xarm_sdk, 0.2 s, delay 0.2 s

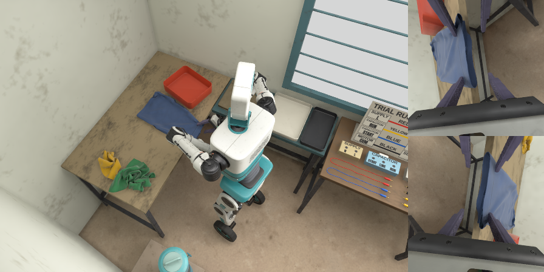R 437 -123 787, 71 32 -63, 63 13 77, 72. L 408 21 786, 78 -6 -62, -62 -13 -77, 73. Base. Camera -375 716 2596, 36 -38 -85, -77 -64 -4
right.set_servo_cartesian([437.1, -122.9, 787.3, 129.3, -6.4, 109.3])
right.set_gripper_position(477)
left.set_servo_cartesian([408.5, 21.4, 786.3, -128.9, -7.6, -87.9])
left.set_gripper_position(483)
base.move(0.0, 0.0, 0.0)

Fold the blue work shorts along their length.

right.set_servo_cartesian([424.1, -126.4, 786.3, 129.5, -6.5, 109.2])
right.set_gripper_position(474)
left.set_servo_cartesian([393.3, 19.0, 785.6, -129.4, -7.7, -87.8])
left.set_gripper_position(478)
